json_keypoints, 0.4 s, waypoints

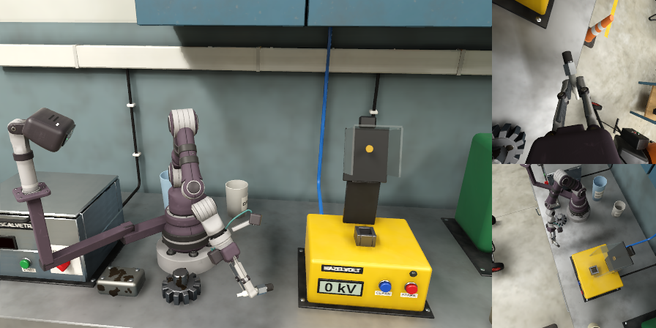R 299 -30 1001, 49 21 -84, 87 -19 46, 11. Camera 804 -436 1534, -73 58 -37, 62 78 0
{"arm": {"points": [240.4, -55.6, 1102.8, 286.0, -27.2, 994.4, 312.6, -32.8, 1008.5]}}

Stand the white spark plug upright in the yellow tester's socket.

{"arm": {"points": [270.8, 5.3, 1138.6, 335.5, 29.4, 1040.0, 350.0, 34.7, 1052.8]}}
